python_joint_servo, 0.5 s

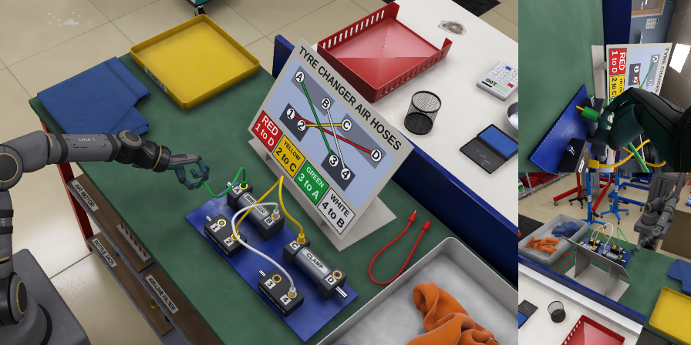R joints 121 -46 130 96 -46 30 55, 590 40 83, 10 -68 -73, 99 -2 16, 0, tips 14 31 91, 15 46 92, 5 38 53. Torso joints 529. Base. Camera 93 -708 1315, 41 45 -80, 77 -64 4
arm.servo_j([2.114, -0.805, 2.275, 1.669, -0.808, 0.520, 0.958])
arm.gripper.move(0.000)
arm.move_thumb(0.014, 0.031, 0.091)
arm.move_index(0.015, 0.046, 0.092)
arm.move_middle(0.005, 0.038, 0.053)
torso.move(0.529)
base.move(0.000, 0.000, 0.000)

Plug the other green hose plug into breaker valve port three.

arm.servo_j([2.043, -0.893, 2.243, 1.604, -0.729, 0.834, 0.882])
arm.move_thumb(0.015, 0.038, 0.088)
arm.move_index(0.016, 0.039, 0.089)
arm.move_middle(0.005, 0.037, 0.053)
